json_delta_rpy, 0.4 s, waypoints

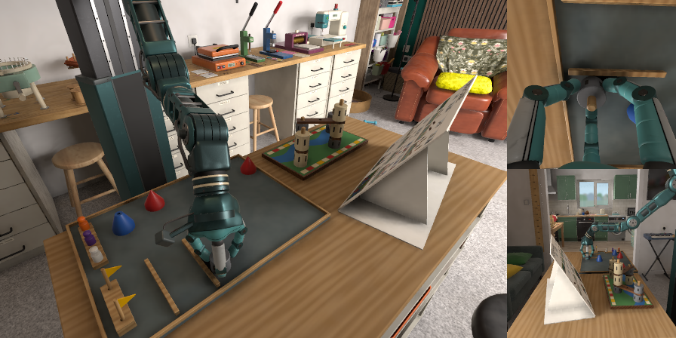R 576 -301 33, 0 -1 -100, -70 71 -1, 37, tips 0 -26 153, 23 13 153, -23 13 154. Base. Camera 829 -546 470, -47 68 -56, 83 56 -2

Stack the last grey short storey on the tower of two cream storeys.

{"arm": {"position": {"x": 0.3, "y": 0.3, "z": 3.6}, "rotation": {"roll": 0.0, "pitch": 0.1, "yaw": -0.1}, "grip": 0.13, "thumb": {"thumb_x": 0.0, "thumb_y": 9.8, "thumb_z": -4.5}, "index": {"index_x": -15.3, "index_y": -8.2, "index_z": -7.4}, "middle": {"middle_x": 14.6, "middle_y": -8.6, "middle_z": -7.2}}}
